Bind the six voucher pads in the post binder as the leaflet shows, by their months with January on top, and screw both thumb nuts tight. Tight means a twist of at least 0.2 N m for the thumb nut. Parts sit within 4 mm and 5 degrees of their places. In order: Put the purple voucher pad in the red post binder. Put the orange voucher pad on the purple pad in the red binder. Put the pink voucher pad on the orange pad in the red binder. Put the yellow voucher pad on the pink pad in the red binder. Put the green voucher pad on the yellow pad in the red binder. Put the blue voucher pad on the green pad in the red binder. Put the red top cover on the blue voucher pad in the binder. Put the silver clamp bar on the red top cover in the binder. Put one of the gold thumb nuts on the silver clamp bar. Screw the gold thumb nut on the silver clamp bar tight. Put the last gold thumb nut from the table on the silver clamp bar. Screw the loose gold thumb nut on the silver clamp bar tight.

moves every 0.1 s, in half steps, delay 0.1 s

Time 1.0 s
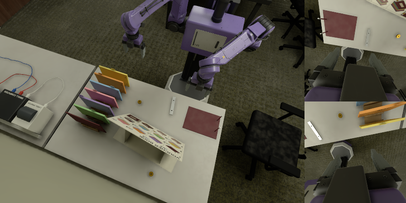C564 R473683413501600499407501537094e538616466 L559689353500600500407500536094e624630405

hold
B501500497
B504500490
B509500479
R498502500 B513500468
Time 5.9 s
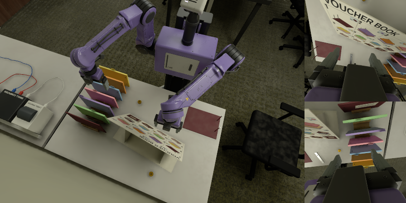C564 R429683356501600500404501529094e489616415 L519689303500600500404500529094e579629360

L498500502 B504500535
R498500504 B503499525
B502499515
R498498506 L496498502
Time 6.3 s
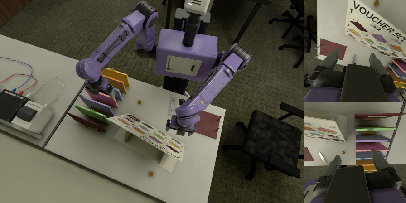C564 R437683343501600500402501520094e491616407 L531690299500600500402500520094e586629362

R498500504
hold
hold
hold
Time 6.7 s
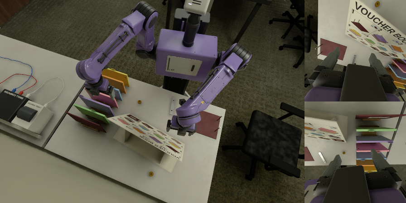C564 R437683343501600500402501520094e491616407 L531689299500600500402500519094e587630362

hold
R494506502498492498500 L502502502502504504500 B500500500
R484514505498482498483 L506506506505510510490
R469528512494464494500e470500502 L513514513508522523500
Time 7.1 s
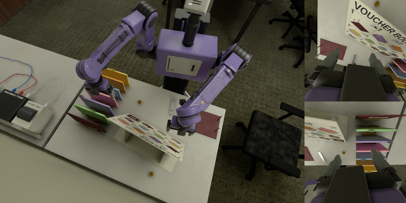C564 R436683343502600499402502518089e490616407 L531690299499600500402499520092e587630362

R455540517492448493477e466502494 L519520519511532535483
R444550522491436491500e465506481 L526526526515540543500
R440556524489430491489e466510471 L530530532516544549483
R440560526489428491500e464514465 L531532536514546551500
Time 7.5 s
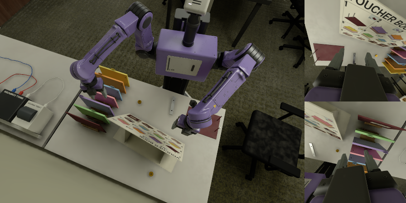C564 R429690346507600496401506488042e485616406 L534693303481598509409479537053e598628360

R438562527486426493500e463518461 L533534539512546553492
R438560527486426493500e457520463 L535532541510546555500
R440560530484426495500e443520478 L537534543510544555500
R442562528484426495500e426518497 L537534545510544557500
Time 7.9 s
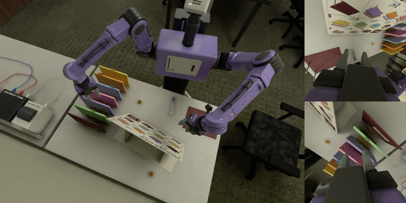C564 R418700350515599494415509448042e478619400 L540699309457587523433452556042e619632355

R446562528482426495500e417516512 L539534547508542557500
R452560527482428495500 L540534551506542557500
R462558523484434495500 L542534553504540558500
R475546516488446497500 L544536557504540558500
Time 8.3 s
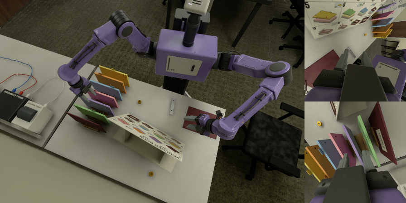C564 R409710355522597492444505417042e465622400 L546705317439569539467433566042e638644351

R487532507490462499500 L546538558502538560500
R496516502494478500500 L546538558502536558500
L544534553500532554500
L537526545499524544500
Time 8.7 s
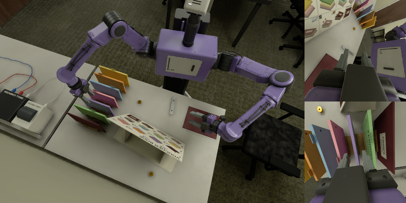C564 R407716356525597492464501407042e457624403 L553711326429545554506428569042e651659350

L526520532500518532500
L513510519
L505506508
hold
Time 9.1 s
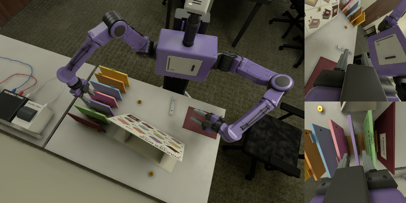C564 R407716356525597492464501407042e456624403 L557714332428533561526431568042e656668351

L500500500500500500500
L500500500
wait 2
R502508500
R506520498
R512538495
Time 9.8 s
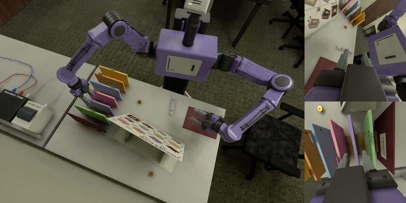C564 R407716356525597492464501407042e457624403 L557714332428532561526431568042e656668351

R515550493
R515550493
R510538495500500502460
R506522498500500502460
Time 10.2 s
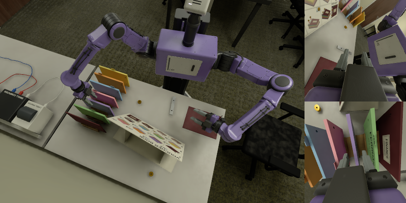C564 R409723355525596492464501407042e455626401 L557714332428533561526431568042e656668351

R504508500500500502469
hold
hold
R500504500
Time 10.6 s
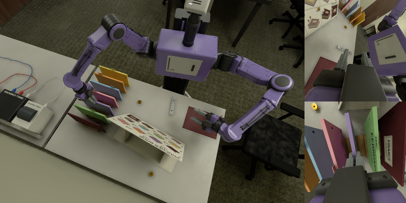C564 R410725355524597491464501407009e455626400 L557714332428533561526431568042e656668351

Re503502492
hold
R500500500
R500488500
R502468500
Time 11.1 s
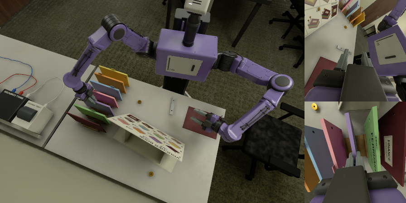C564 R410725355524597491464501407009e455626400 L557714332428533561526431568042e656668351

R506430498502494496500
R518396497503488490500
R551380492505480480500e522480524
R584386482508474475500
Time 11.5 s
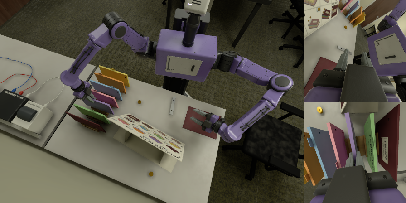C564 R411717355526596493466503406010e458624402 L557714332428533561526431567042e656668351

R615410466508476471500
R634434454506482470500
R644458446506490470500e528490498
R650474447506496470500e531492492
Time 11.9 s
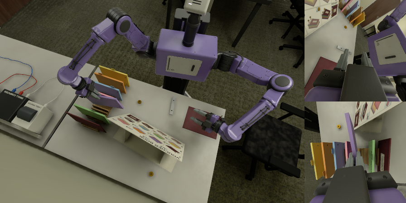C564 R427701350540591502479511403009e462621405 L557714332428532561526431567042e656668351

R656488455510502471500e533494486
R659500464514504473500e533494488
R660512476520508473500e535496487
R659522486524510476500e535496483
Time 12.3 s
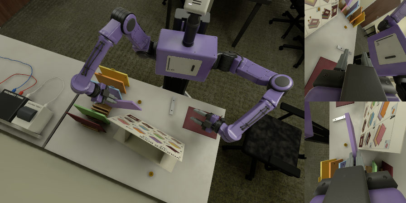C564 R452698342554584506482519403009e468620403 L557714332428533561526431567042e656668351

R659530496528514478500e536498481
R658536504532514478500e536500479
R656542509534516480500e534504474
R653546513534516480500e532508470
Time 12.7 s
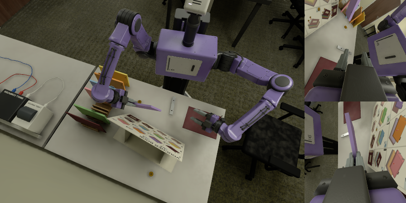C564 R479702341565575514479535409009e474619400 L557714332428533561526431567042e656668351

R653546515536518481500e530510470
R653544517535518483500e529512466
R647540517535518483500e525514466
R635536516531516484500e521516465
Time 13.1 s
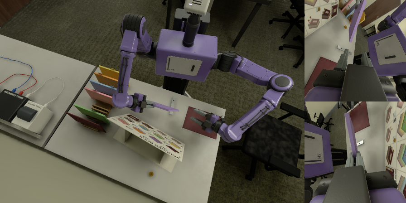C564 R504710343574564521476554420009e480621395 L557714332428533561526431567042e656668351

R607528514525514486500e516514469
R575520512519510491500e512512477
R542510507510506495500
hold
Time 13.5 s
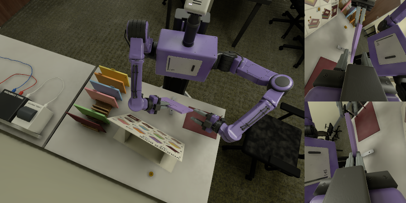C564 R523715346580555524474568431009e483623390 L557714332428532561526431567042e656668351

hold
hold
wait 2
R500500500502500498500
hold
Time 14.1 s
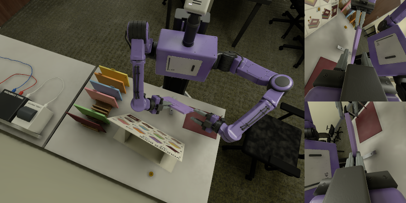C564 R526716346581554524474569433009e484623390 L557714332428532561526431567042e656668351

hold
R500498500500500498500
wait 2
L495504508
L487508515
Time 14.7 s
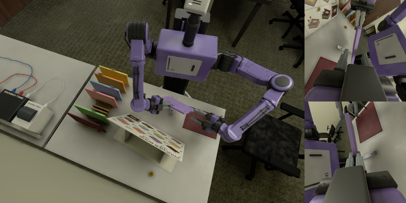C564 R526716346581553525474570433009e483623389 L557714332428533561526431568042e656668351

L474516526
L463520533500502502500
L463520533
L470514526500500502500
